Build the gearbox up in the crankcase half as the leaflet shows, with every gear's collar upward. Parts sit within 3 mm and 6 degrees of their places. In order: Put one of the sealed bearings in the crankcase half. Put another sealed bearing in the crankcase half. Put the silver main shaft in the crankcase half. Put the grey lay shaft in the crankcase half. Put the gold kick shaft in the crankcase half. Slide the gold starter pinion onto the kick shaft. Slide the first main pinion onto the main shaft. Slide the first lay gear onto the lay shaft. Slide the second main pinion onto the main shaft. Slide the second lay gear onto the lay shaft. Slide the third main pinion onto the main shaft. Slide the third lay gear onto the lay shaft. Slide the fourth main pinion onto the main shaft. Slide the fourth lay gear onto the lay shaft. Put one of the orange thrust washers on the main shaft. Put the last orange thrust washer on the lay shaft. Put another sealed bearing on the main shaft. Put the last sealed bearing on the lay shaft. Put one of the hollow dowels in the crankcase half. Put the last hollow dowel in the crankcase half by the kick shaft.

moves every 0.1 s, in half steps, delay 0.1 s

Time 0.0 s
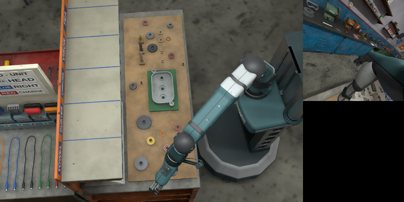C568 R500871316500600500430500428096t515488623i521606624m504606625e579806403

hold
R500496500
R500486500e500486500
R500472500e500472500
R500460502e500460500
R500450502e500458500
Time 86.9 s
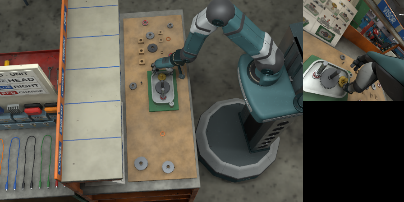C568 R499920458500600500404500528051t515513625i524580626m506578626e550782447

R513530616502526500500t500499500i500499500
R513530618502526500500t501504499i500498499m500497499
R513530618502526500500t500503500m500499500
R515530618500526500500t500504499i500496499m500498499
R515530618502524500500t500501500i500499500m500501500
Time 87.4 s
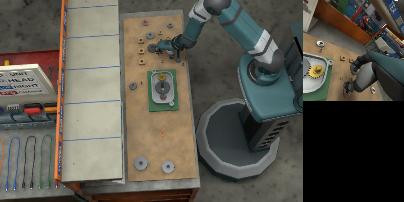C568 R502927487500600500414500550043t515517624i524576625m506575625e550789463

R515530618502522500500
R515530618502522500500i500501501
R515530618500522500500
R515530616500520500500t500499500
R513530614502518500500
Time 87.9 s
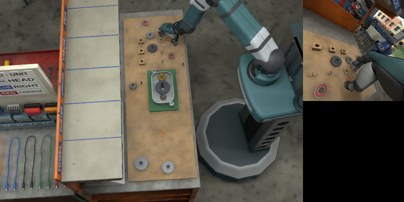C568 R505935516500600499426501567042t515518624i524576626m506575625e552799479

R513530612502516500500
R513528606502516500500
R512524580502512500500
R509520552502508502500
R505512524
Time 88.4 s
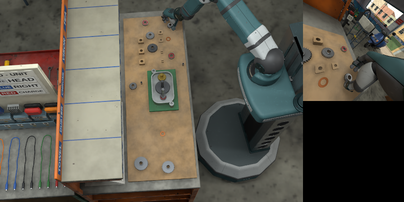C568 R508942542500600499436501577043t515518624i524576626m506575625e555811491

hold
hold
R502500500
hold
hold
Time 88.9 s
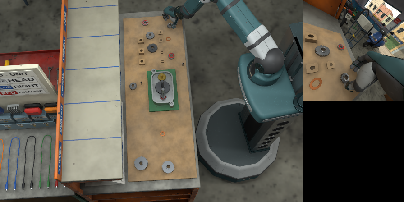C568 R509944545500600500437500578043t515518624i524576626m506575625e556813493

R500514500
R500530500
R500536500
R500532500
R500524500
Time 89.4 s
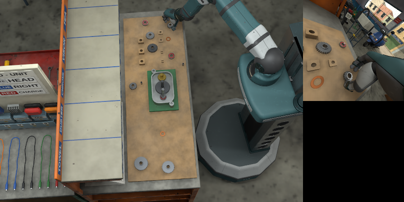C568 R509949545500600500437500578043t515518624i524576626m506575625e555817494

R502516498
R500506500
hold
Rt500505500i500493499m500495500
Rt500512500i500487499m500489500
Ri500487500m500488500
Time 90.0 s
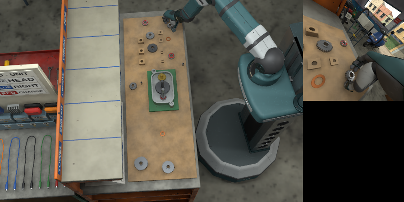C568 R509951545499600500437499578042t515518624i524575626m506575625e554820494

Rt500512500i500494500m500490500
Rt500510500i500496500m500495500
R500504502t501503499i499499499m500500499
Rt501507498i499497499m500499499
Rt501508497i499497499m500498498
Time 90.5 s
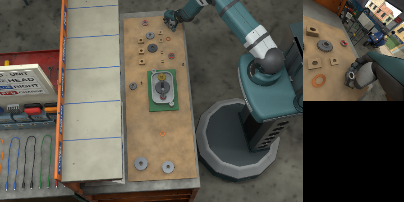C568 R509951544500600500437500578025t515524625i524563625m506564626e554819494

R500502500t501510498i500496499m500496499
R500498500
R500492500i499495499
R500486502
R500480500i499495499
